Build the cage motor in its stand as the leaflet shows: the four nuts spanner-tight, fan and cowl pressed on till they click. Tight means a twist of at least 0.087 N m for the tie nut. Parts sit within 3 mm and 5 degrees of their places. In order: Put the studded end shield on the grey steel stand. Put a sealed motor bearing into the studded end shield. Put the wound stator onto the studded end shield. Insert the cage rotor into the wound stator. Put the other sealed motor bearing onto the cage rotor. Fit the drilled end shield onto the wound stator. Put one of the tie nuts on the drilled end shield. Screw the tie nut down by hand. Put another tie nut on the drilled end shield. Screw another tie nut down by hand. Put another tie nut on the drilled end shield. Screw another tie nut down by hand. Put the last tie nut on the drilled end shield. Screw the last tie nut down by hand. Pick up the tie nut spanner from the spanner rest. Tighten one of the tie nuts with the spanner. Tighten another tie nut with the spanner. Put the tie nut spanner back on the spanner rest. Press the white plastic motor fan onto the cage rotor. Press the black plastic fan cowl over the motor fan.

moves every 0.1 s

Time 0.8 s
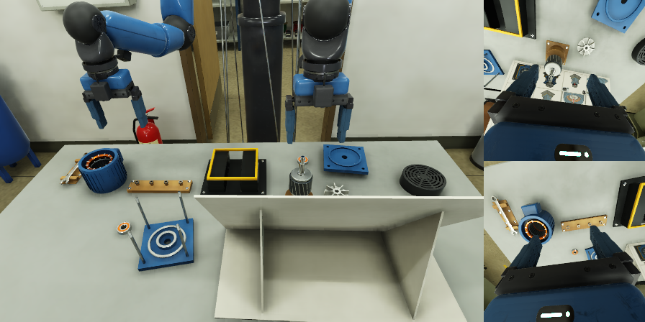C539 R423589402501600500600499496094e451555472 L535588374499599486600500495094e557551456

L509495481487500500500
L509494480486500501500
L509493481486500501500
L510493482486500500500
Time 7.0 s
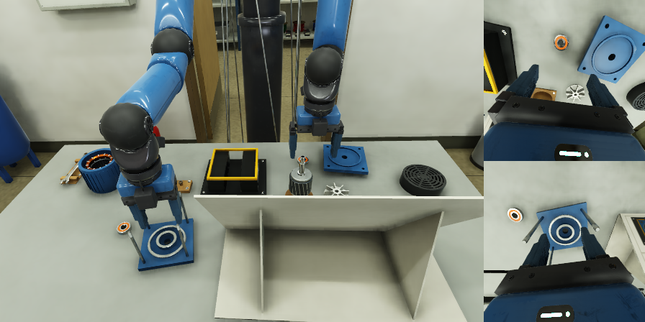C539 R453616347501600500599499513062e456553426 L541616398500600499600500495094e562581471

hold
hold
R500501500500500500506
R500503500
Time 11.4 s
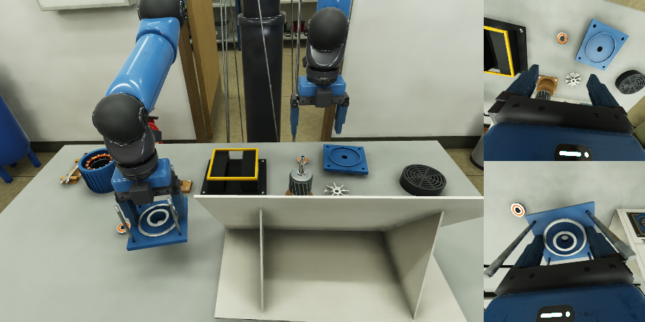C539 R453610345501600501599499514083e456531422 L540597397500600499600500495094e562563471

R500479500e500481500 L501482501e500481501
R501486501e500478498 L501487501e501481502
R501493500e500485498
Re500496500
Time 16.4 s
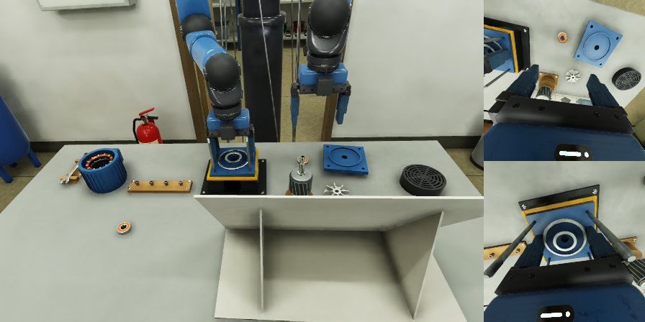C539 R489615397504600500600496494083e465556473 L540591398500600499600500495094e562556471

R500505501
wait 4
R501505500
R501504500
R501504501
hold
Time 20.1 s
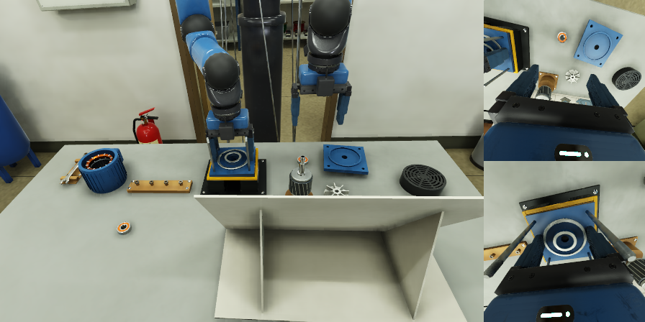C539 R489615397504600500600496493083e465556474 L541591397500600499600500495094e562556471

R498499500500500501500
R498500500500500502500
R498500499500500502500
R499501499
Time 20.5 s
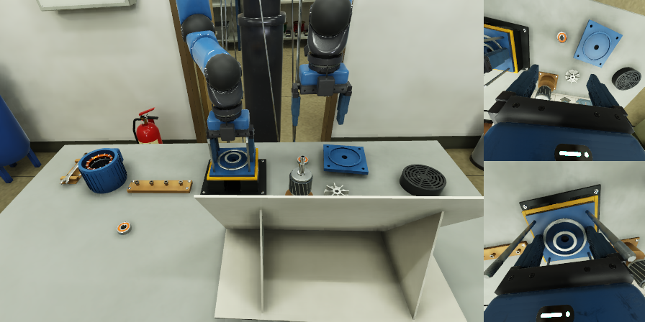C539 R489616397502600500600498493083e465556473 L541591397500600499600500495094e562556471

R499501500500500501500
hold
R499500501
R499501502
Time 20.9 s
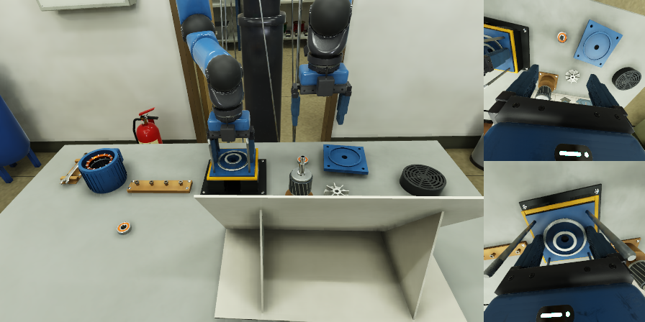C539 R489616397501600500600499493083e466556473 L541591397500600499600500495094e562556471

hold
hold
R500501502
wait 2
R500501501500500500514
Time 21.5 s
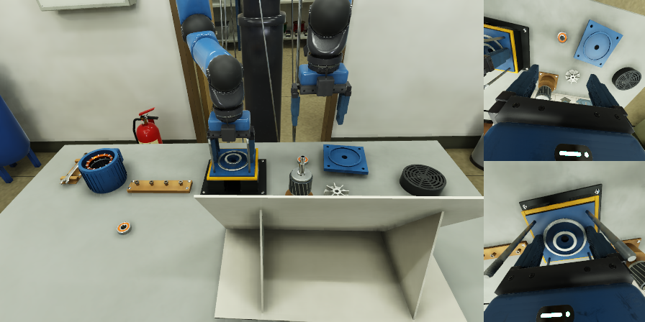C539 R489616397501600500600499493083e466556473 L541592397500600499600500495094e562556471

R500500501500500499509
hold
hold
R500500501
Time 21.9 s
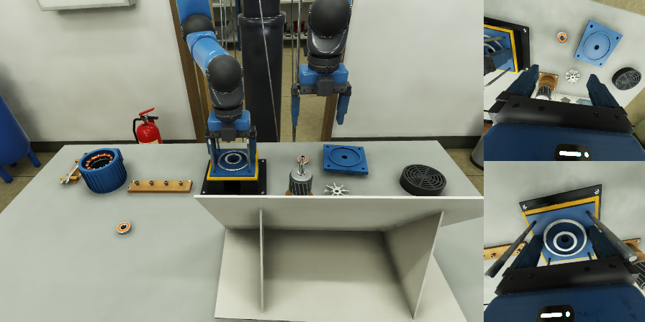C539 R489616397501600500600499493092e466556473 L541591397500600499600500495094e562556471

hold
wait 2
R500497500
R501493500
R501487500
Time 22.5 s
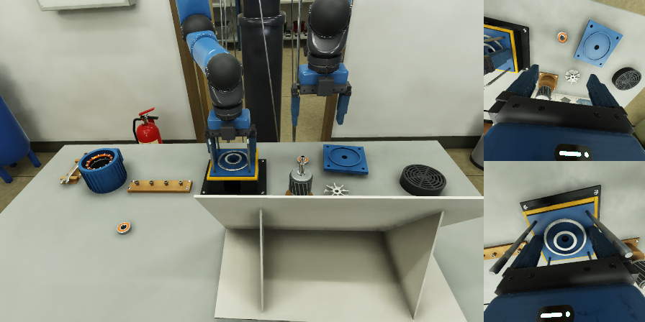C539 R489615397501600500600499493092e466556474 L541591397500600499600500495094e562556471

R499481501
R494476501500500501500
R489473501
R482473501
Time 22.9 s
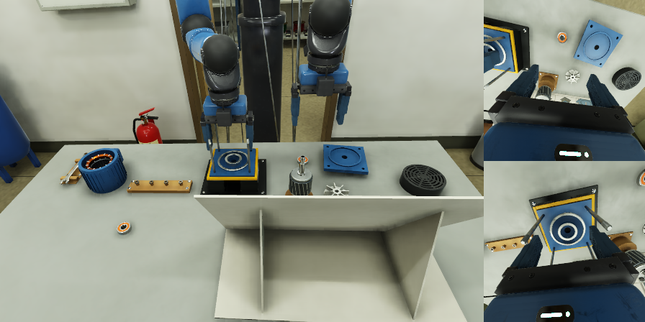C539 R487605397501600500600499494092e465556474 L541591397500600499600500495094e562556471

R475475501
R470478500
R468480499500499500497
R466486495
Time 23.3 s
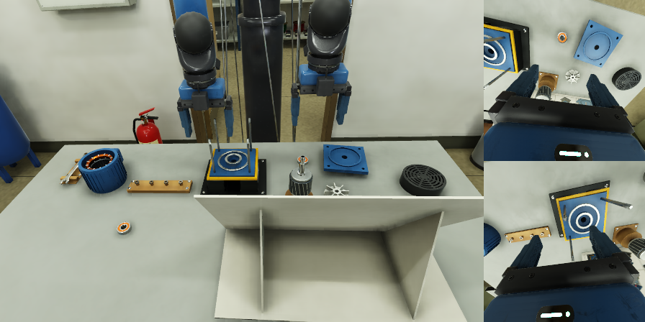C539 R474594397501600500600499494092e462556474 L541591397500600499600500495094e562556471

R465493491
R466499488501501501494
R466502487500500501494
R465503487500500500494
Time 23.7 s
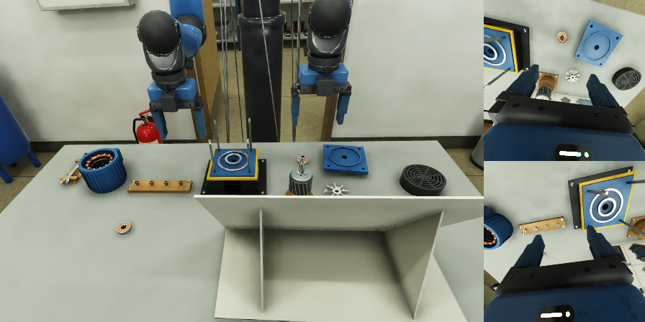C539 R459593392501600500600499494083e459555470 L541591397500600499600500495094e562556471

R465503487500500500494
R469505482500500501495
R475508477500500501494
R479511474499500500494
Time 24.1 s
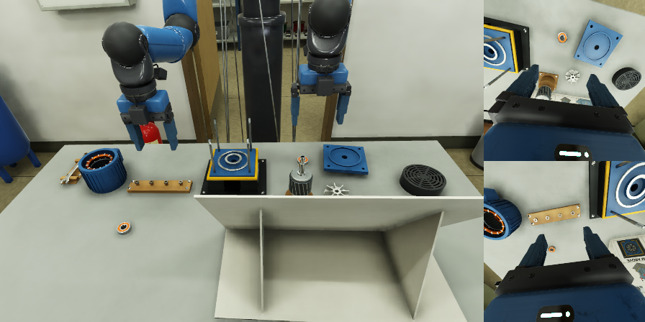C539 R445596384501600501600499494071e455552462 L540591398500600499600500495094e562556471

R481513472499500500494
R481513471500499501493
R480512471500499501494
R480510471499500500494
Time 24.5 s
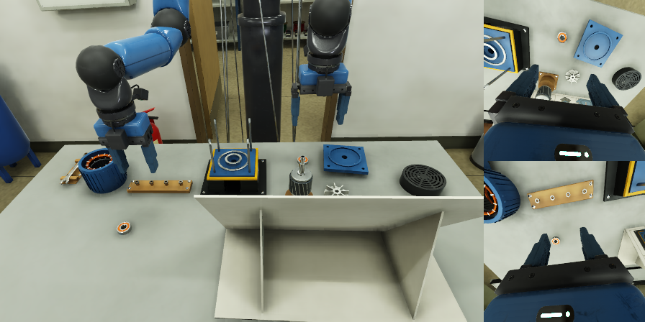C539 R437602372501600501600499495059e451546450 L541591397500600499600500495094e562556471

R480509471499500500494
R481511472499499500496
R484513474499500500497
R488513480
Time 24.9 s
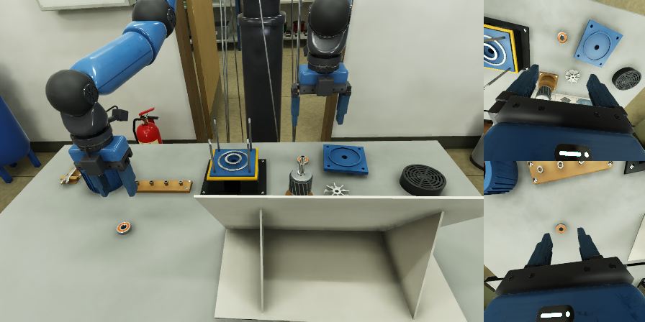C539 R428607359501600500600499495050e446536436 L540591397500600499600500495094e562556471

R492513487
R496510493500499501500
R498505496
R499502498
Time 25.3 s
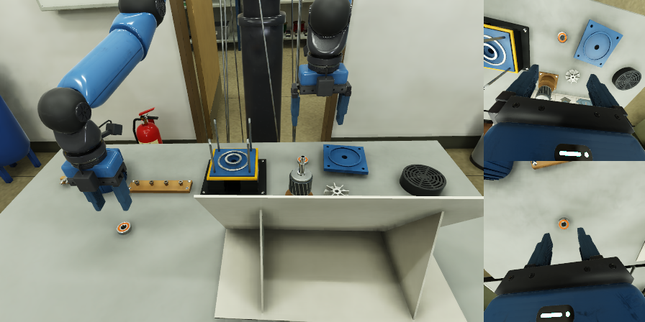C539 R426612355501600501600499496050e444529429 L541592397500600499600500495094e562556471

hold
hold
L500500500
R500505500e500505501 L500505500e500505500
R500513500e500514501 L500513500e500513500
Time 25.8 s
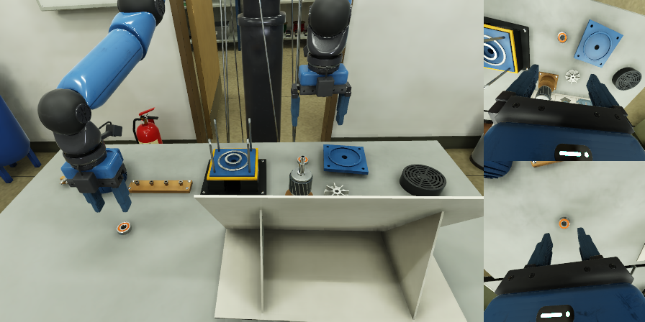C539 R426612355500600500600500496050e444530429 L541592397500600499600500495094e562557471

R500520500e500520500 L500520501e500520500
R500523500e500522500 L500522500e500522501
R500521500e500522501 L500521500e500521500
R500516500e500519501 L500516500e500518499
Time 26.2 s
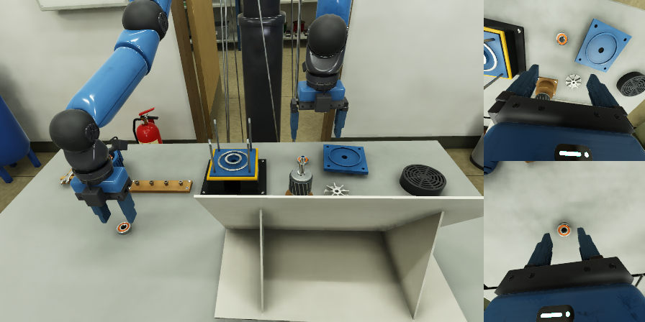C539 R426622355500600500600500496050e444539429 L541602397500600499600500495094e562566471

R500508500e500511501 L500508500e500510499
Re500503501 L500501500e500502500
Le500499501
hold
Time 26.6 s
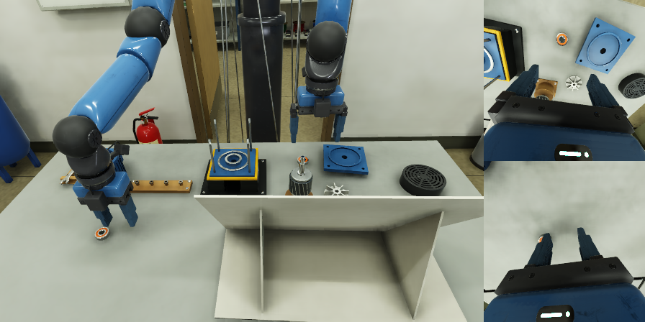C539 R426624355500600500600500496050e444541429 L540604397500600499600500495094e562569471

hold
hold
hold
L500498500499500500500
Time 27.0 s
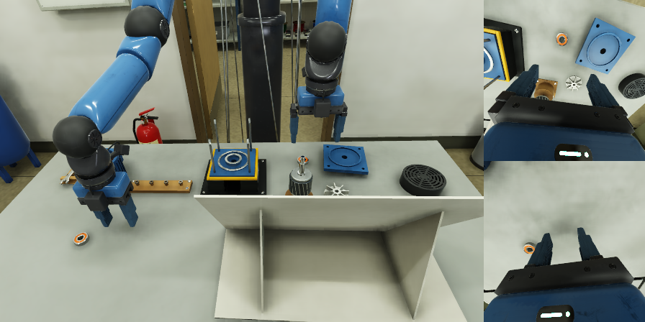C539 R426625355500600500600500496050e444541429 L541604397500600499600500495094e562569471

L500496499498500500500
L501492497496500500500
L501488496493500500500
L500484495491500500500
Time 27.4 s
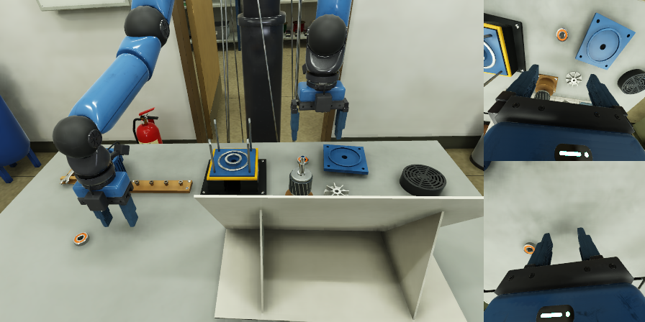C539 R426624355500600500600500496050e444541429 L541601396500600493600500495094e562569472

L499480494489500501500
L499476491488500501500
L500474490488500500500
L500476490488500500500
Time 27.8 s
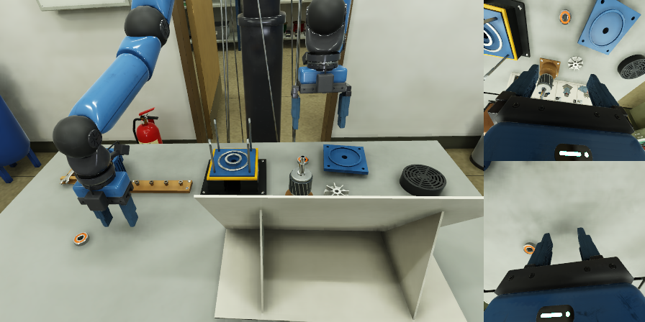C539 R426624355500600500600500496050e444541429 L540590392499597475600500495094e563569475

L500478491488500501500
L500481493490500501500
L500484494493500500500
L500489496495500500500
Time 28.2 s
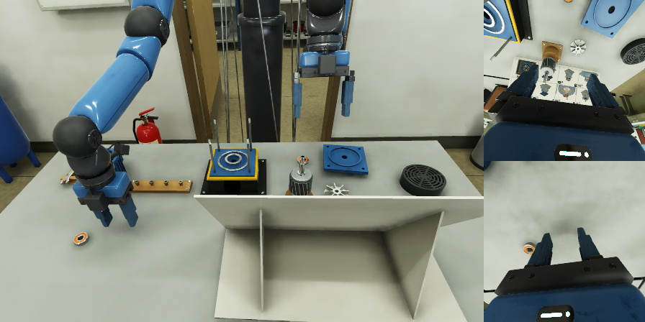C539 R426624355500600500600500496050e444541429 L540583389498593462600500495094e563570476

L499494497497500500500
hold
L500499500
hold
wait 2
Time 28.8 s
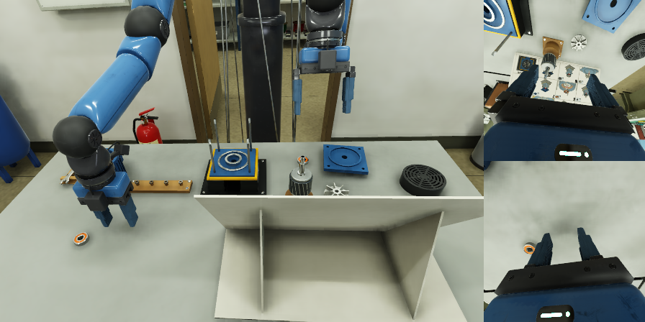C539 R426624355500600500600500496050e444541429 L540580388498591459600500495094e563570476

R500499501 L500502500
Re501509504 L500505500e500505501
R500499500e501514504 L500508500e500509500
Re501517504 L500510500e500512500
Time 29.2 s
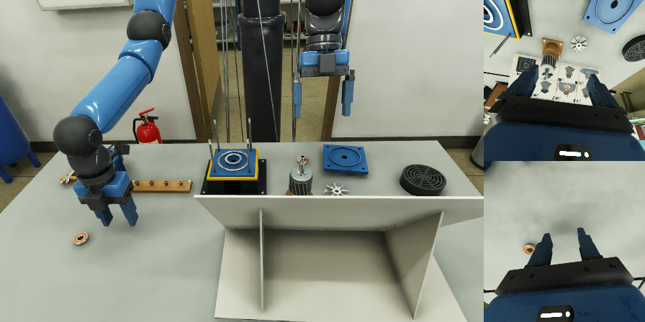C539 R426624355500600500600500496050e444545430 L540583388498591459600500495094e563572476

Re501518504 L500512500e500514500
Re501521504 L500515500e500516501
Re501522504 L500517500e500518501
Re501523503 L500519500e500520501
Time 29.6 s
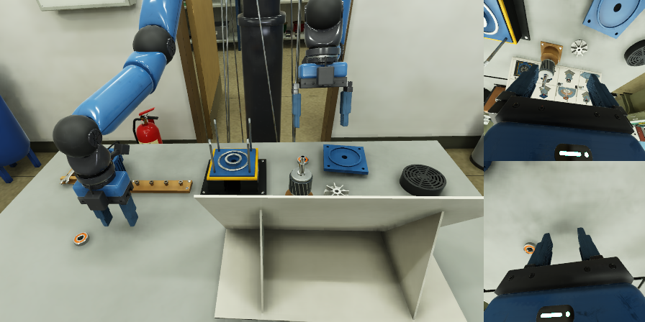C539 R426624355500600500600500496050e444553432 L540589388498591459600500495094e563578476

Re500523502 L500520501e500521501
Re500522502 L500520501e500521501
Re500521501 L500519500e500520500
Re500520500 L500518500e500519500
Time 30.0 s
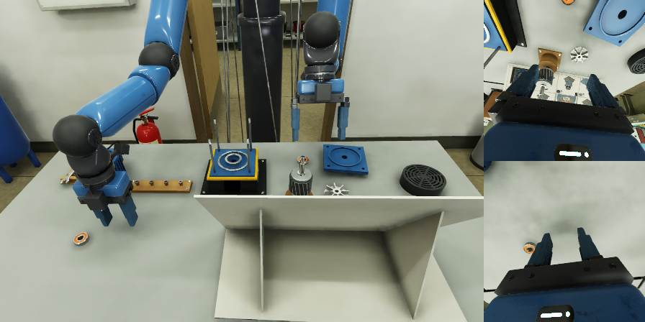C539 R426624355500600500600500496050e445563433 L540599388498591459600500495094e563588476

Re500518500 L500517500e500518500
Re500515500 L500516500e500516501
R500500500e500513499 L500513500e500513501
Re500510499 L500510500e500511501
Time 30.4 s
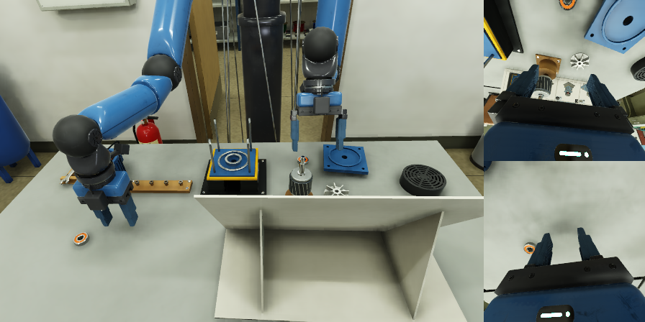C539 R426624355500600500600500496050e445571432 L540606388498591459600500495094e563595476

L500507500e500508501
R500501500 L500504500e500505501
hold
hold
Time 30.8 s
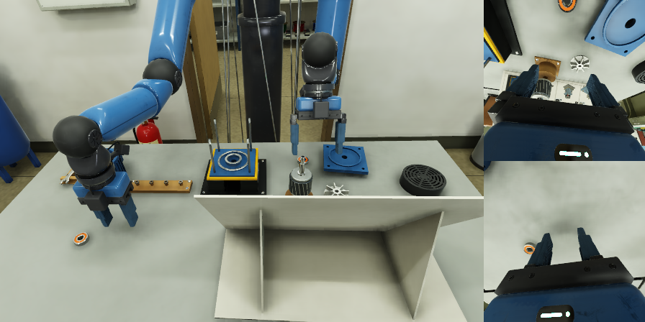C539 R426624355500600500600500496050e444573432 L540608388498591459600500495094e563597476

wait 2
R499499500
R496499499
R492500498
R487501497
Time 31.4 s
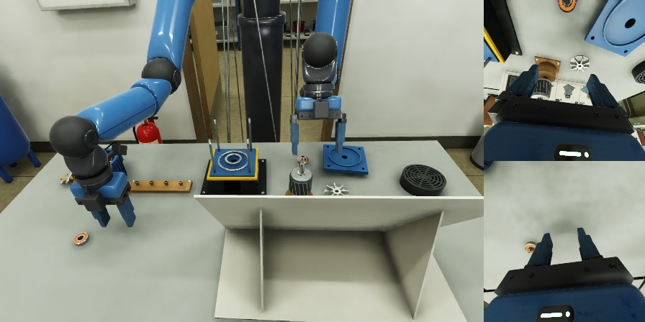C539 R424624354500600500600500496050e444572431 L540608388498591459600500495094e563597476

R482501496
R479500496
R478500495
R477501495
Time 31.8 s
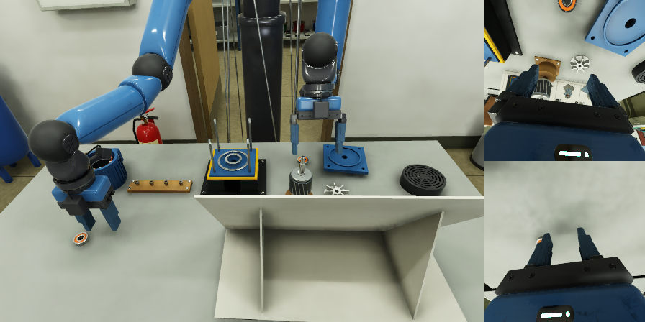C539 R415625352501600500600499496050e439567428 L540608388498591459600500495094e563597476

R478500495
R479500496
R483500497
R487499497
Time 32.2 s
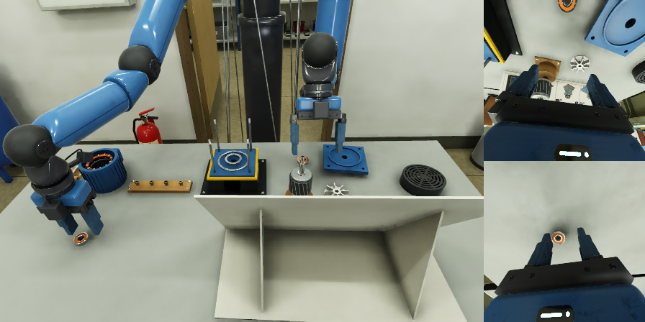C539 R407625351501600500600499496050e434561425 L540608388498591459600500495094e563597476

R491499497
R494499498
hold
hold
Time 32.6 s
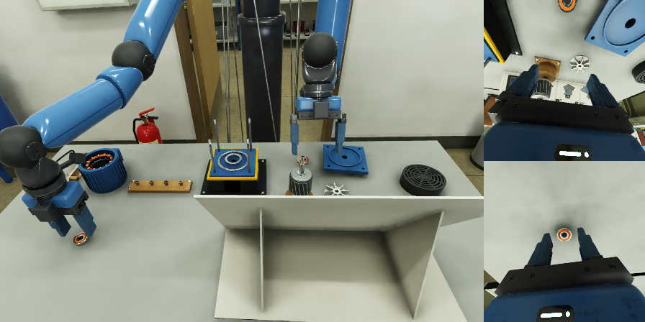C539 R403625350500600500600500496050e432558423 L540608388498591459600500495094e563597476

hold
R500501501
R500503500500500500497
R500505499
R499507499
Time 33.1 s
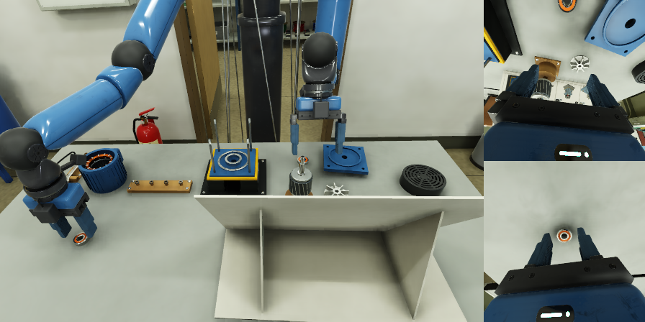C539 R403626350500600500600500496050e432557423 L540608388498591459600500495094e563597476

R500508500
R500507500499500500497
R500505501
R500503501
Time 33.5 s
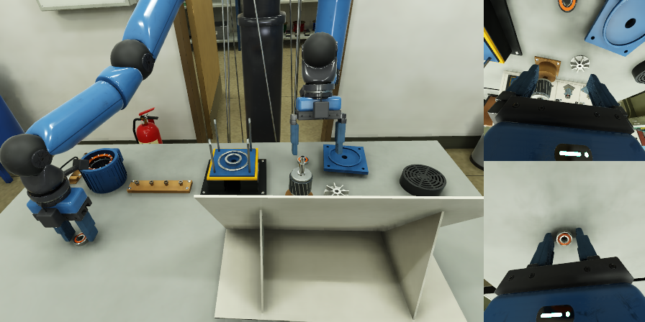C539 R403629350501600500600499496044e432557423 L540608388498591459600500495094e563597476

R500501500
hold
R500500500
hold
R500500501500500500497
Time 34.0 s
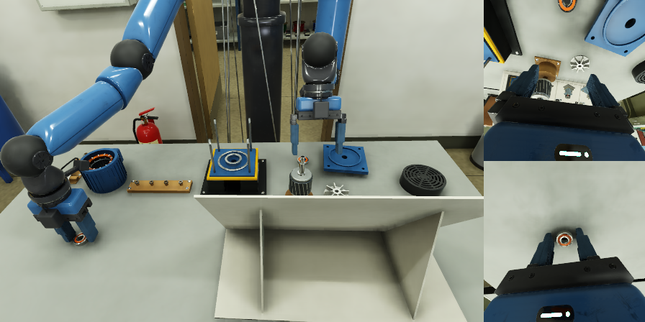C539 R403630349501600500600499496044e432557423 L540608388498591459600500495094e563597476

hold
hold
hold
R500499500500500500497
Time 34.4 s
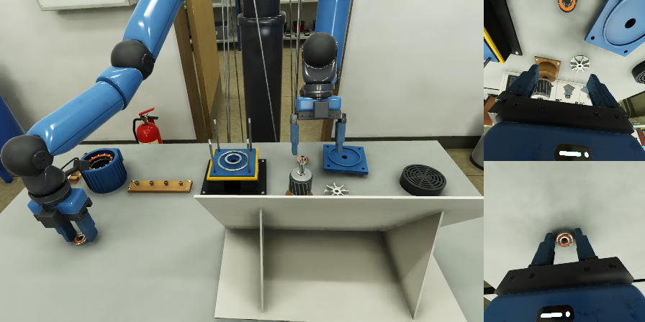C539 R403630350501600500600499496038e432557423 L540608388498591459600500495094e563597476

hold
R500500500500500500497
R500500500
R500500500500500500497
